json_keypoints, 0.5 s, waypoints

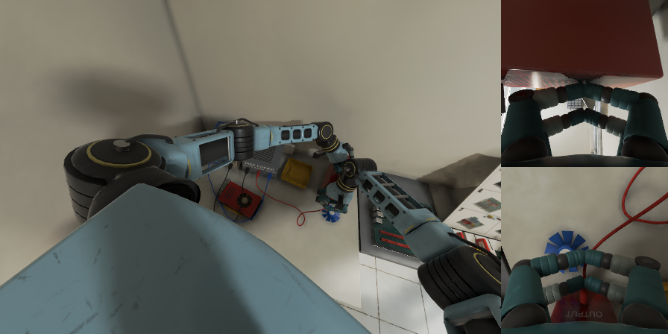R 466 -51 40, -23 -5 -97, -22 98 0, 0, tips 19 -4 108, 19 5 108, -19 6 107, -19 -7 108. L 628 -32 126, 29 -71 -64, 93 37 1, 0, tips 19 5 107, 19 -5 107, -19 -5 108, -19 5 108. Base. Head 40 58. Camera 102 44 689, 41 34 -85, 64 -77 0
{"right": {"points": [494.4, -44.6, 156.6, 468.5, -60.4, 40.0, 464.1, -40.9, 40.1], "thumb": [18.6, -4.1, 107.8], "index": [18.6, 5.3, 108.4], "middle": [-18.6, 6.3, 107.4], "ring": [-18.6, -6.7, 107.7]}, "left": {"points": [593.5, 53.2, 203.5, 637.7, -28.2, 126.6, 619.1, -35.7, 126.4], "thumb": [18.6, 4.5, 107.2], "index": [18.6, -4.8, 107.2], "middle": [-18.6, -4.7, 108.0], "ring": [-18.6, 4.8, 108.0]}, "base": [0.0, 0.0, 0.000], "head": [0.698, 1.013]}

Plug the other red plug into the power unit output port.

{"right": {"points": [506.6, -41.7, 156.9, 480.7, -57.6, 40.3, 476.3, -38.1, 40.4], "thumb": [18.6, 6.3, 98.9], "index": [18.6, -11.6, 92.9], "middle": [-18.6, -7.5, 94.8], "ring": [-18.6, 7.2, 94.9]}, "left": {"points": [592.5, 54.0, 194.2, 636.6, -27.4, 117.1, 618.0, -34.9, 117.0], "thumb": [18.6, -6.1, 98.8], "index": [18.6, 10.8, 92.5], "middle": [-18.6, 11.2, 92.7], "ring": [-18.6, -10.9, 92.6]}, "base": [-0.2, 0.0, 0.000], "head": [0.694, 1.011]}
